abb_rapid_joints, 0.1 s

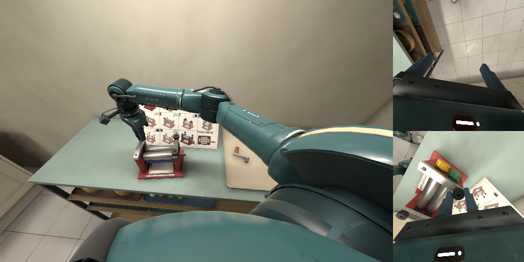R joints 79 9 -77 61 -105 94 -61, 562 -40 157, 0 1 -100, 93 37 0, 27. L joints 98 102 -84 129 -83 101 -123, 275 419 253, 0 0 -100, -50 87 0, 110. Torso joints 446. Base. Head -31 43. Camera 100 -43 559, 62 -38 -69, -52 -86 0
T_ROB_R: MoveAbsJ [79.2,9.1,-77.4,61.0,-104.5,93.8,-61.4], vmax, fine, tool0;
T_ROB_R: g_MoveTo 26.9;
T_ROB_L: MoveAbsJ [97.6,102.2,-83.7,128.7,-82.5,101.5,-122.7], vmax, fine, tool0;
T_ROB_L: g_MoveTo 110.0;
Set_torso [446.3];
Set_base [0.0,0.0,0.0];
Set_head [-31.1,43.3];

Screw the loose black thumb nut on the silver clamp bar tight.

T_ROB_R: MoveAbsJ [78.5,8.9,-75.9,60.7,-105.5,94.5,-34.4], vmax, fine, tool0;
T_ROB_R: g_MoveTo 0.3;
